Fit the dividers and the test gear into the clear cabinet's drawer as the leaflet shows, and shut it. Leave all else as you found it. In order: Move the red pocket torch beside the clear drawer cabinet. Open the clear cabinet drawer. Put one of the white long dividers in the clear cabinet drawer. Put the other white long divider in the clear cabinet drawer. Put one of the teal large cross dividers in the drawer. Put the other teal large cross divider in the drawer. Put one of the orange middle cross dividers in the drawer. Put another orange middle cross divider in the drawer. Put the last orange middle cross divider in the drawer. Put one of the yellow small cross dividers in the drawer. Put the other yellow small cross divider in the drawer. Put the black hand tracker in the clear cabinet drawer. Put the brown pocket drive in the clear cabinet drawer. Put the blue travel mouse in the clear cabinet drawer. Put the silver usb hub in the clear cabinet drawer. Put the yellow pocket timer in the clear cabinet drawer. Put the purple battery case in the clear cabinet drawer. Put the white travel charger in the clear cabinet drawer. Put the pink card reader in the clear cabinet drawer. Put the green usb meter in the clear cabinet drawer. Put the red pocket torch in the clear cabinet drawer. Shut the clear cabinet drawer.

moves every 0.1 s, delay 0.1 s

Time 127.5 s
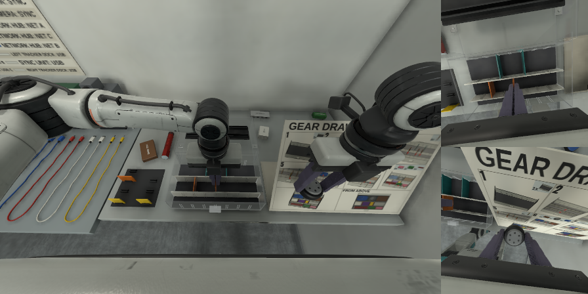C552 R559592288500600502600500500056e628532262 L495612303501600499600499498002e421539301 E500552

hold
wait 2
L499500500
hold
hold
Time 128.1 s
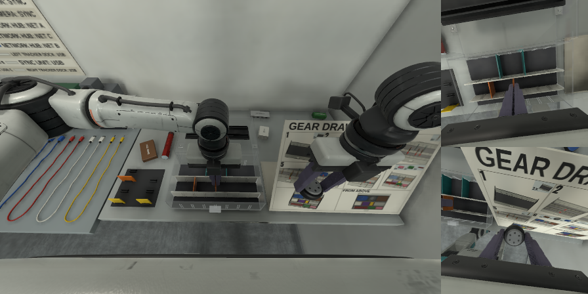C552 R559592288500600502600500500056e628532262 L495612303501600499600499498002e421539301 E500552

L500501500
L500502500
hold
hold
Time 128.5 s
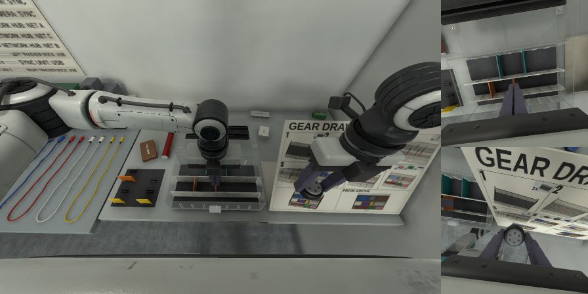C552 R559592288500600502600500500056e628532262 L495613303501600499600499498002e421539301 E500552

hold
L500503500
L501507500
L501510500
L500511500
